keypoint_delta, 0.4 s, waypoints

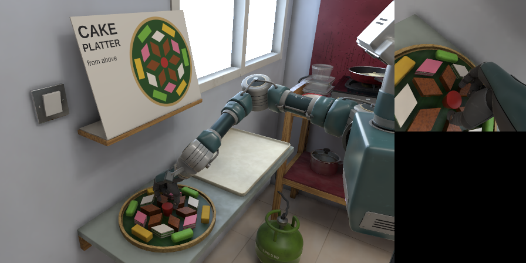R -94 609 782, 0 100 0, -82 0 57, 33, tips 15 14 125, 15 79 126, 6 44 74, -10 40 66, -21 39 60. Base. Camera 666, 0 42 91, 100 -1 0

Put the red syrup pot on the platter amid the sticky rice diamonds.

R500490500497500502506500498t500500500i500500500m500500500r500500500l500500500 B500500500
